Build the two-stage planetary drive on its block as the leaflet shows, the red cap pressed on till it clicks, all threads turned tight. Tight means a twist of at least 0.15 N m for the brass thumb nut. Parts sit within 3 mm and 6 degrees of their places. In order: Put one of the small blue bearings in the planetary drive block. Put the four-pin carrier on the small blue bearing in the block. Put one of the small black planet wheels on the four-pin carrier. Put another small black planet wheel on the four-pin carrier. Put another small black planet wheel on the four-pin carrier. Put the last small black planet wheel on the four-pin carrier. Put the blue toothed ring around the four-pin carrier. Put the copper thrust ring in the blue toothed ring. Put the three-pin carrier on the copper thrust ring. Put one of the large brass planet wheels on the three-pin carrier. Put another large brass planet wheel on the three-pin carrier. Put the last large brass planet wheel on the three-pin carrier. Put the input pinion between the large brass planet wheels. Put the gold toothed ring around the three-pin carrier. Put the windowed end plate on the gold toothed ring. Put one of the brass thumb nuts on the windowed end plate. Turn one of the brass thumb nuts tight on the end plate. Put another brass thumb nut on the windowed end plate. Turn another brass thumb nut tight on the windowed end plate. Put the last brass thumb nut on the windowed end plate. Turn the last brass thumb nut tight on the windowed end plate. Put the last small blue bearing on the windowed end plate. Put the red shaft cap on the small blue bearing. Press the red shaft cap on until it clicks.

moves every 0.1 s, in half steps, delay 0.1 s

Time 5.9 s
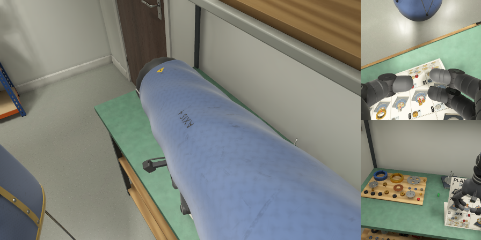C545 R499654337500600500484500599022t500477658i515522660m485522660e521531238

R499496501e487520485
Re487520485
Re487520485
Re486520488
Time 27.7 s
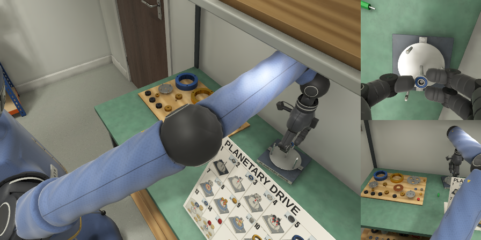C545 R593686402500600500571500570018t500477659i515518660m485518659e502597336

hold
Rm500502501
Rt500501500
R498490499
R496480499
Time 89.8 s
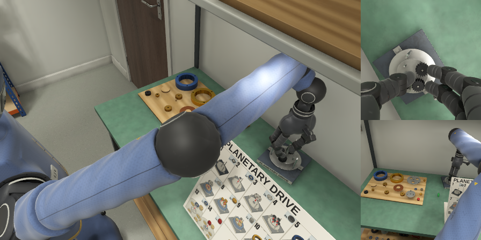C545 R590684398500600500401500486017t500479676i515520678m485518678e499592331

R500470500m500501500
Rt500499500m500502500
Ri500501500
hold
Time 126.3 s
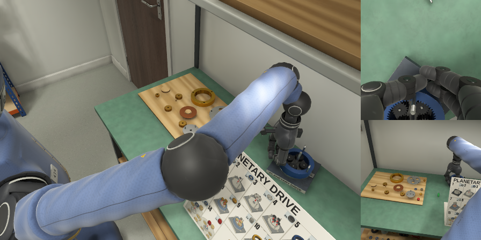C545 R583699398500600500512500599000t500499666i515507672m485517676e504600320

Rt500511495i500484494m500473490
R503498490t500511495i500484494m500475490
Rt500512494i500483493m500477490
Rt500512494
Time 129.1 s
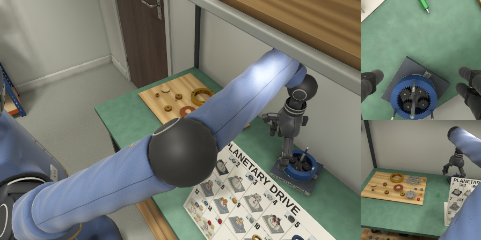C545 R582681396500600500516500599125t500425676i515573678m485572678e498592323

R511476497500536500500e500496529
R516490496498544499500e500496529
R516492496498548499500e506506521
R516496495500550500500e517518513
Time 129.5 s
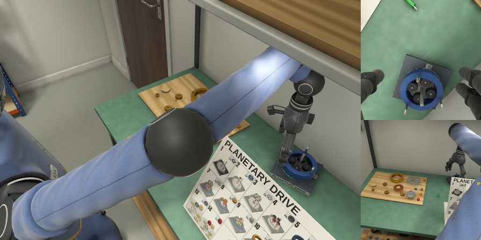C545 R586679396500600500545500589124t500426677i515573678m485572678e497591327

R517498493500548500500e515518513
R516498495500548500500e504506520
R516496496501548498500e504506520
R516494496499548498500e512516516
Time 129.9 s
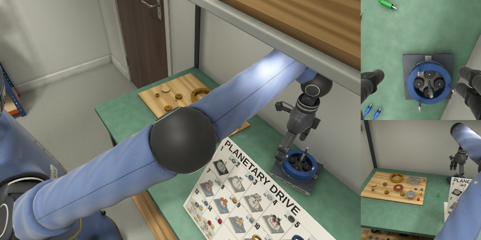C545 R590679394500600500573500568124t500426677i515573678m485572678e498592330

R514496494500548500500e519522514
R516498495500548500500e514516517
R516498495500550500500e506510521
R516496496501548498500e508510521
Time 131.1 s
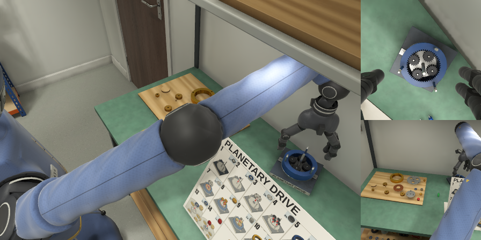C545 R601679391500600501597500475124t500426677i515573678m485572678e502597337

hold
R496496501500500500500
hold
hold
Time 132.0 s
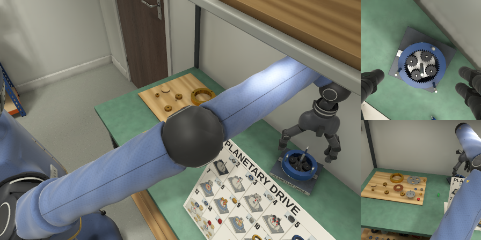C545 R602682391500600500596500473124t500426677i515573678m485572678e504600337

R498544499
R496544499
R496542501
R498536501
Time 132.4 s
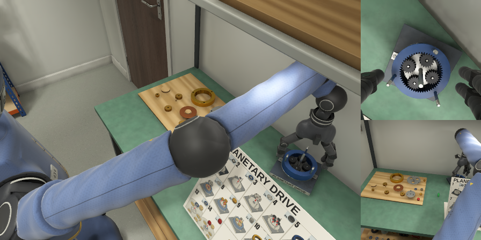C545 R602692391500600500596500473124t500426677i515573678m485572678e507604332

R497526503e509516497
R498516499
R496506501
hold
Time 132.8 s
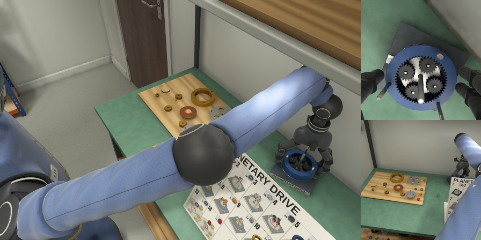C545 R602698391500600500596500473124t500426677i515573678m485572678e508605331

hold
hold
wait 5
R489494503i500499500m500499500
R482494505t500512501i500490501m500490501
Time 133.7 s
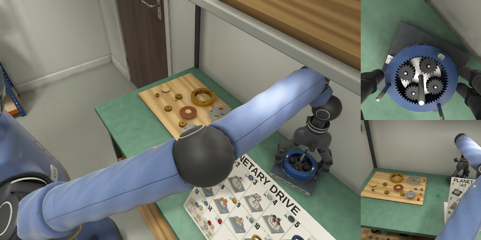C545 R602698391500600500596500473124t500426677i515573678m485572678e508605330

R475496507t500503500i500497500m500497500
R472498508t500511501i500491501m500490501
R470496510t500526500i500475502m500474502
R468496509t500545495i500457501m500456501
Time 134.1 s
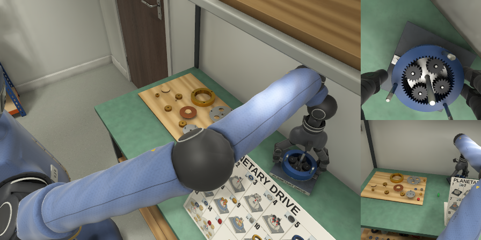C545 R598698392501600500596499473120t500435678i515577677m485577677e507604326

R464494510t500541493i500453500m500453500
R459494513t500528495i500455501m500455501
R460494513t500522497i500461502m500460502
R465496512t500518497i500466502m500465502
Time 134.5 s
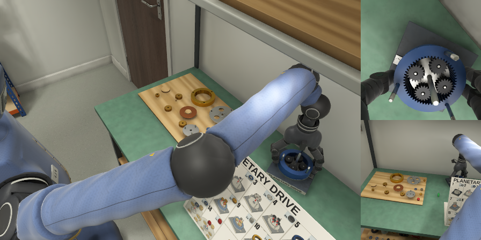C545 R594698393501600500596499473105t500448679i515576677m485576677e506603323

R467496513t500513498i500471502m500470502
R465496512t500506499i500475502m500475502
R465496512t500499500i500481502m500480502
R467496511t500496500i500484502m500483502e499498496
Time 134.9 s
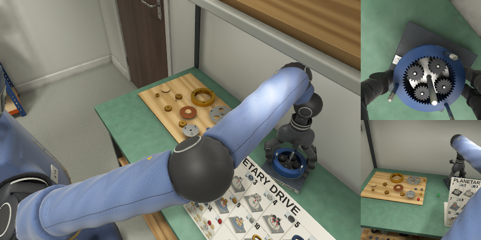C545 R589698394501600500596499473107t500447678i515576677m485576677e505603320

R476496509t500495500i500485502m500485502
R483496507t500498500i500484502m500483502
Rt500504500i500481502m500480502
Rt500509500i500478503m500477503
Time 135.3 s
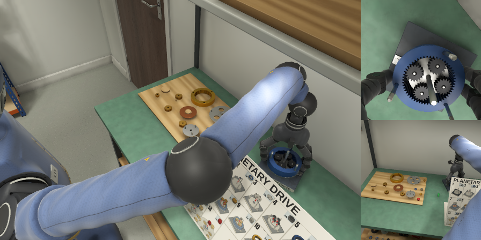C545 R587698395500600500596499473110t500443678i515575677m485575677e505602320

Rt500510499i500477502m500477502
Rt500507499i500478502
Rt500505500i500485502m500484502
R493496504t500502500i500495501m500495501
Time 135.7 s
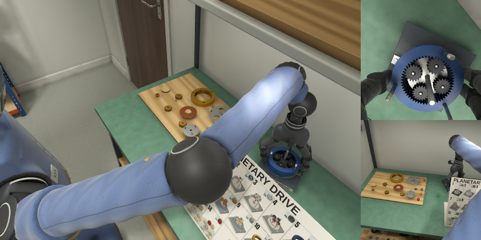C545 R586698395501600500596499473107t500444678i515573678m485573678e505602320

R498496501t500500501i500501500m500501500
R502496501t500499501i500503500m500503500
R504498499t500499500
R507498498
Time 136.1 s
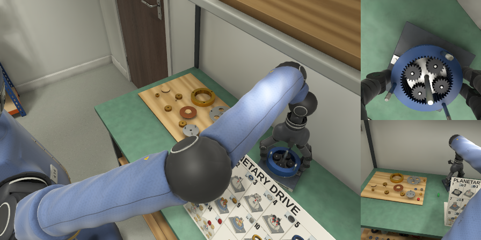C545 R587698395500600500596500473112t500441679i515576678m485576678e505602321

R507498496i500499500m500499500
R507494496t500502500i500498500m500498500
R507486496
R505466497t500506501
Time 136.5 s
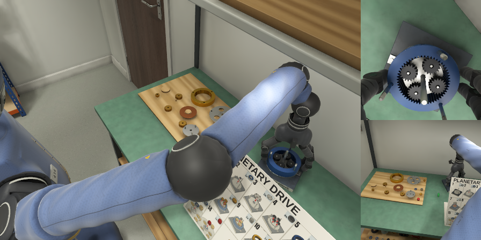C545 R589697395500600500596500473116t500436678i515575678m485575678e505602322

R502444499t500508501i500499500m500499500
R500428500t500510501e485474529
R498426499t500509500e481472534
R498434499
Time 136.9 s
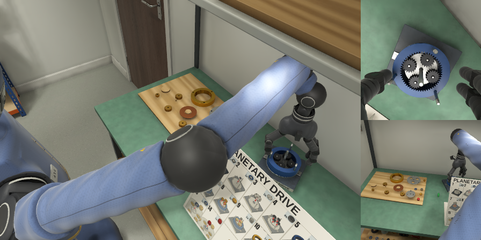C545 R589685395500600500596500473111t500441679i515574678m485574678e502597325

R498448499t500507499
R498472499t500492500
Rt500485499i500499500m500499500
Rt500483498
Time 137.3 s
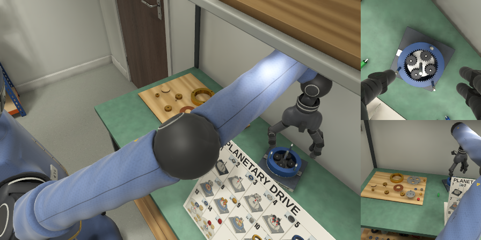C545 R589679394500600500596500473112t500439679i515574678m485574678e500594328

R498496501t500488498
R495496503t500502499i500495501m500495501
R486498510500494500500t500512499i500487500m500487500
R473500521500484500500i500487500m500487500
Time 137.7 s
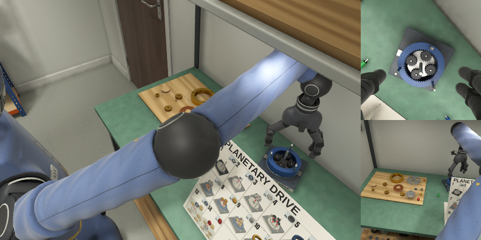C545 R588679395500600500597500474112t500434677i515569678m485569678e500594328

R455502539500472500500t500507500i500488500m500488500
R440504553500462500500i500487500m500487500e491488503
R431506561500456500500t500501500i500487500m500487500e488484507
R429506560500456500500t500504500i500488500m500488500e489486507
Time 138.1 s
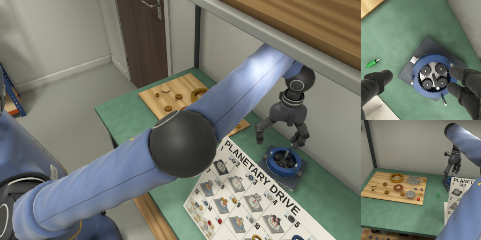C545 R578680405500600500600500499089t500441677i515553678m485553678e497591328

R429506560500456500500t500507500i500490500m500495500e493490508
R429506560502456501500t500509500i500495500m500495500e495492511
R429506560502454501500t500510500i500496500m500495500e493492515
R431508561501454502500t500504500i500496500e494492519
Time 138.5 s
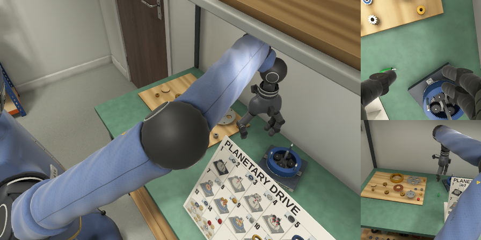C545 R563682417501600500595500532072t500450677i515544678m485545678e494587329

R429506560499456502500t500518497i500484498m500484498
R429506562500456500500t500502500i500499500m500499500
R429506560502456501500t500519497i500489498m500488498
R431506561502456501500t500495501i500507501m500506501e492492527
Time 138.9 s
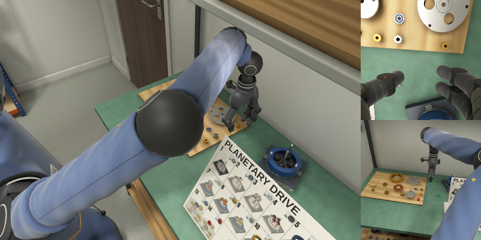C545 R549684430501600500579500561054t500460676i515537677m485537677e492585334

R432508559499456502500t500496501i500506501m500505501e488490534
R429506562500454500500e489490536
R429506562502454501500e492494533
R429506560502456501500e491494535
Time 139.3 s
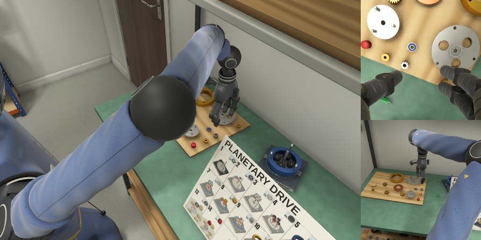C545 R535687443501600500555500584063t500457677i515542678m485542678e489582341

R432506559501456502500e490494539
R429506560499456502500e489494543
R429508560500456500500e487494542
R429508560502456501500e487494544
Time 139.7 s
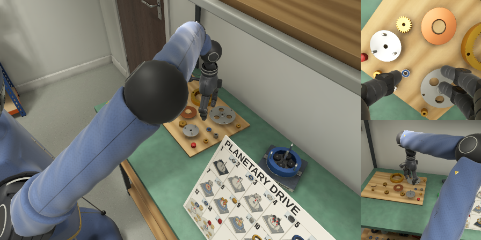C545 R520689455500600499526501597063t500456677i515542678m485542678e485579350

R432506559502456501500
R435506556500458500500
R449506545500468500500
R463502531502478501500
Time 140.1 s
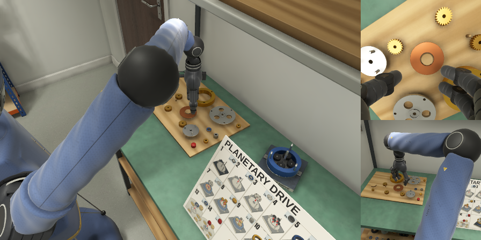C545 R508690466501600499497501600063t500456677i515542678m485542678e482578359

R481500513501488502500
hold
hold
R496510499e504506501
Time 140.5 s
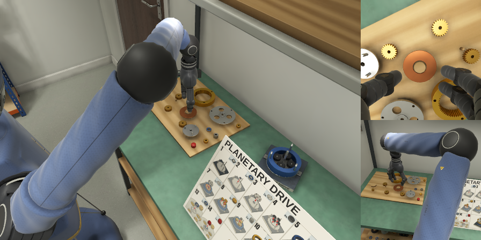C545 R506691468500600500491500600063t500456677i515542678m485542678e482578360

R492526498e510510501
R494538498
R496540501
R498534501
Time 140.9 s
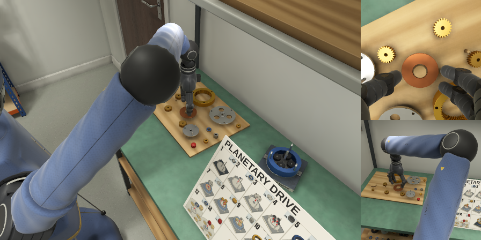C545 R505698468500600500491500600063t500456677i515542678m485542678e484581361

R498522499
R498508499
hold
hold
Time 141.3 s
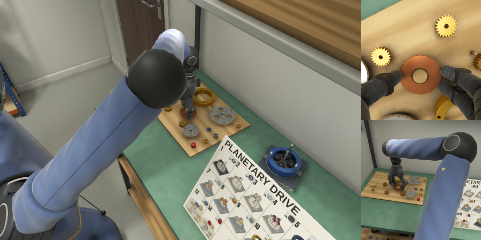C545 R505701468500600500491500600063t500456677i515542678m485542678e486582361

hold
Rt500509500i500491500m500491500
Rt500503500i500498500m500498500
Rt500508499i500494499m500494499
Rt500515496i500488497m500488497
Rt500519495i500485497m500485497
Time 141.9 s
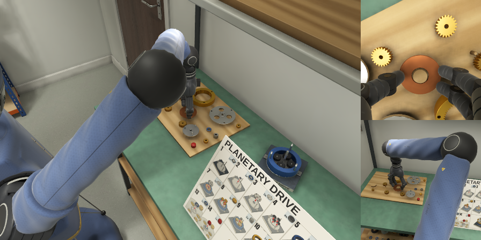C545 R505701468500600500491500600052t500463676i515537678m485537678e486582361

hold
hold
Ri500487497
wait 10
R498500501
hold
hold
R498496499
R498492499
R498484501
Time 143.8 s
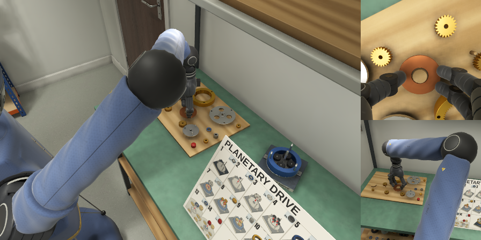C545 R505701467499600500491500600049t500464676i515536678m485536678e486582361

R498476499
R512468487
R529462473e491486476
R548466458501502498500e498490466
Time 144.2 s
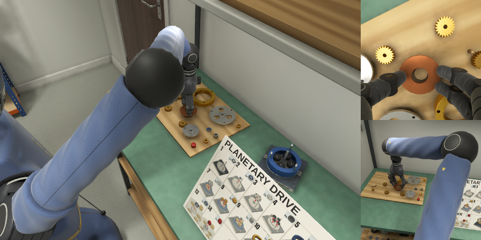C545 R507696466500600500491500600049t500464676i515536678m485536678e484580358

R558474447e524514455
R566480441
R569482439
R566478443498502499500
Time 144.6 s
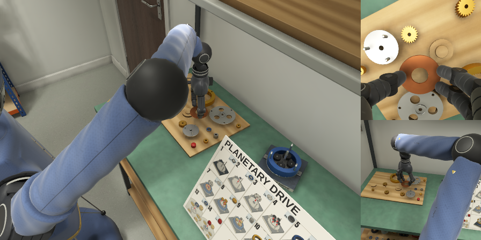C545 R520692454500600501492499600049t500464676i515536678m485536678e488581347

R564478442e517512465
R566478443e524522463
R567482439498502499500e519518466
R566480441e508506473
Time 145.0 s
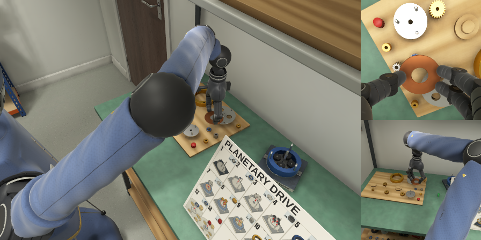C545 R535688442500600501493499600049t500464676i515536678m485536678e491584339

R566478443e502500480
R566478443499502498500e499500481
R566480441e501502484
R566480441e502502488
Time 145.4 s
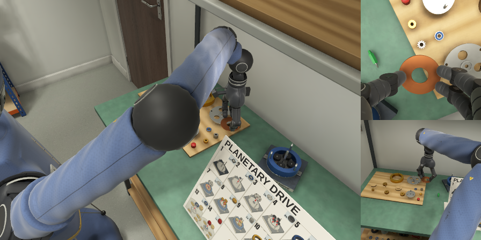C545 R549684429500600500495500600049t500464676i515536678m485536678e491584333

R566480441e503504490
R566480443e504504495
R566478443498502499500e504504499
R566478443e504506501
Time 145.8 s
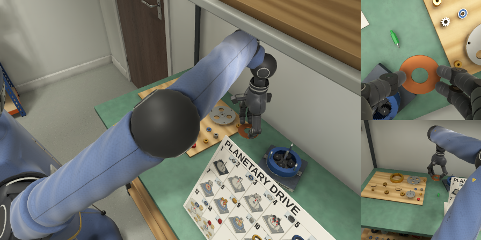C545 R564681417499600500495500600049t500464676i515536678m485536678e491584331

R566478441499502498500e505506504
R564480440
R564478440e517518507
R563482444498502499500e527532508
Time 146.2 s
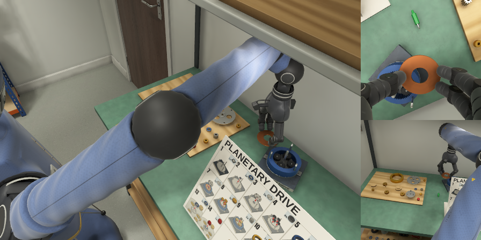C545 R578677404500600500496500600049t500464676i515536678m485536678e492585331

R557488450e530536511
R537502467
R517514484
R504512495
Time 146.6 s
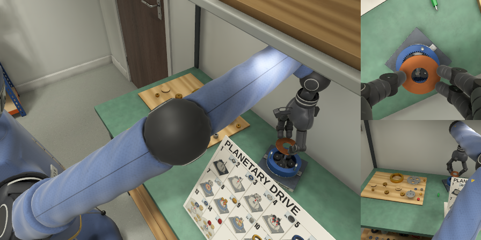C545 R589677395499600500497500600049t500464676i515536678m485536678e497590331

hold
hold
hold
hold
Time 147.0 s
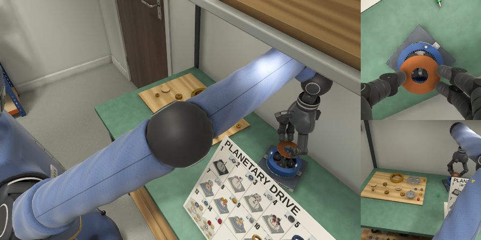C545 R589678395500600500497500600049t500464676i515536678m485536678e497590331

hold
R496494501
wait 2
R498496501
hold
R498498501
R498504501
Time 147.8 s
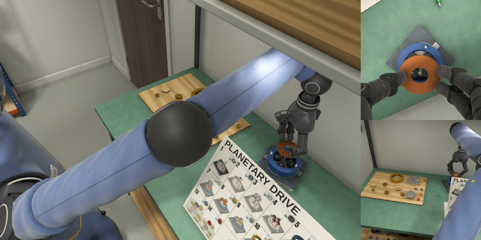C545 R589678395500600500497500600049t500464676i515536678m485536678e497590331

R498510501
R498514499
R498514499
hold
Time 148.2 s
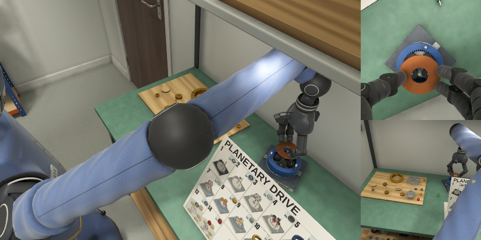C545 R589681395500600500497500600049t500464676i515536678m485536678e498592330

R498500501
hold
hold
R496512499
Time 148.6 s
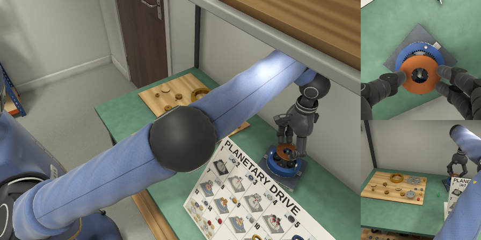C545 R589681395500600500497500600049t500464676i515536678m485536678e498592330

R496528499
R496540499
R497538503
R498528501
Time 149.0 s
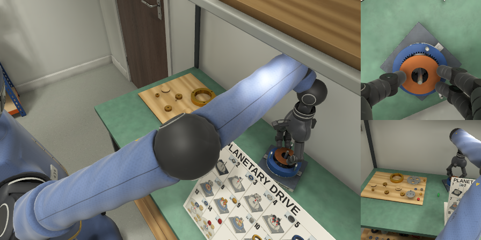C545 R589689395500600500497500600049t500464676i515536678m485536678e501595327

R496518501
R496508501
hold
hold
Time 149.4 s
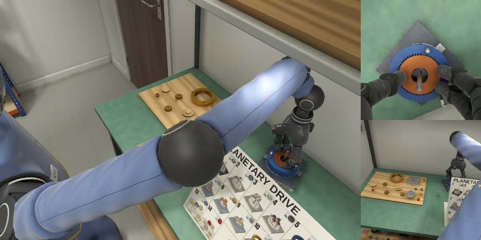C545 R589692395500600500497500600049t500464676i515535678m485536678e502597325

R498498501500500500500t500515496i500489497m500488497
Rt500507498i500495499m500494499
R498496499t500499500i500502500m500501500
Rt500495500i500504500m500504500
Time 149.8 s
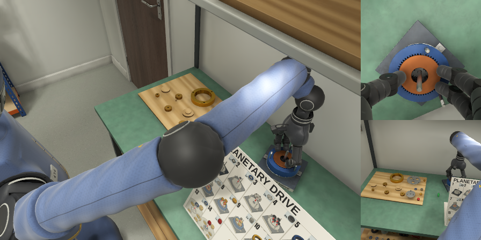C545 R589692395500600500497500600049t500464676i515535678m485536678e502597325

Ri500505500
R496494501m500505500
R496484501i500501500m500502500
R498470501e493490517
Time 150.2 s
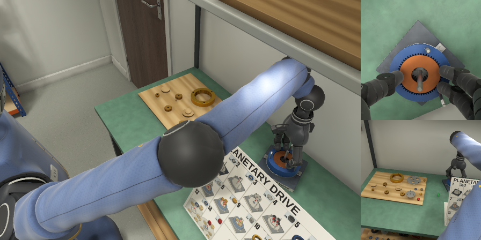C545 R589691395500600500497500600058t500459676i515540678m485540678e501596325

R498452501
R498442501
R498448501
R498462501
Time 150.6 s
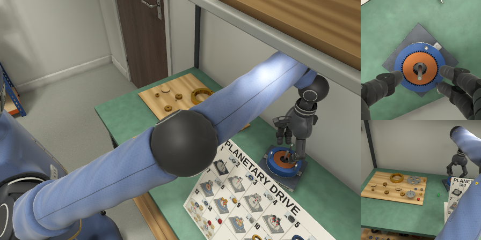C545 R589681395500600500497500600058t500459676i515539678m485540678e498592329

R498480501
hold
R496496499
hold
hold
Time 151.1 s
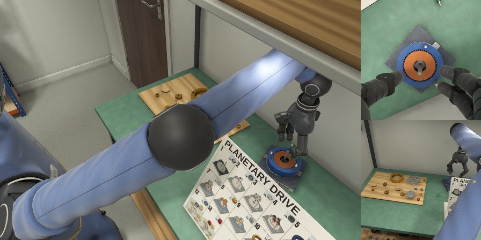C545 R589679395500600500497500600058t500459676i515539678m485540678e497591330

hold
R483500509500494500500t500503500i500498500m500498500
R465502519500488500500t500513498i500490499m500490499
R441502530500478500500t500505500i500496500m500496500
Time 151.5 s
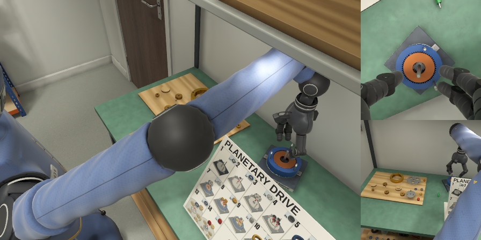C545 R586680397500600500493500600053t500462676i515537678m485538678e497590329

R421502539500468500500t500498501i500501501m500500501e484482476
R409506545500464500500m500504501e482480478
R406506547500464500500e485486481
R409508545500464500500e488492484
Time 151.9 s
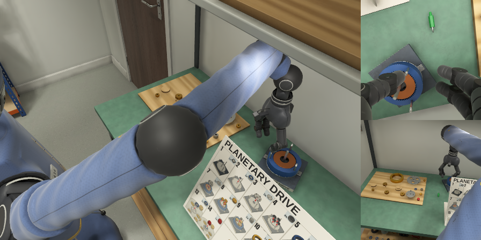C545 R569681405501600499469501595054t500461677i515537678m485537678e492586323

R408508547501464502500e489490488
R408508547501464502500
R408506547501464502500
R409506545500464500500
